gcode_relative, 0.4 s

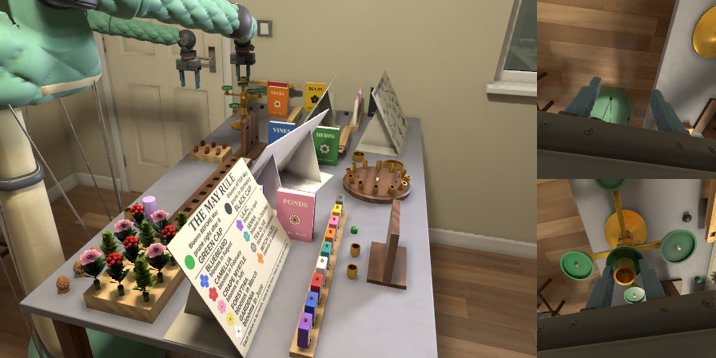R 938 143 239, 0 0 -100, 55 -84 0, 35. L 742 303 214, 0 -1 -100, 40 -92 1, 69. Base. Camera -333 -1381 750, 61 64 -47, 73 -69 0

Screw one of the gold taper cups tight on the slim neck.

T1 G91 G1 X-0.1 Y-0.9 Z-0.1 A-0.1 B0.1 C-11.5 S17.3
